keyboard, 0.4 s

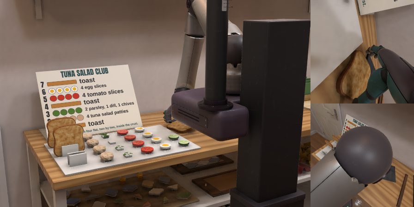R 107 511 1644, 42 81 42, -70 0 71, 96, tips 15 -29 113, 21 122 114, 4 123 115, -12 123 111, -29 119 90. Base. Camera 529, 0 24 97, 100 1 0

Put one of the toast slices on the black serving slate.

> thumb 4 1 3 index 1 -5 4 middle 0 -5 5
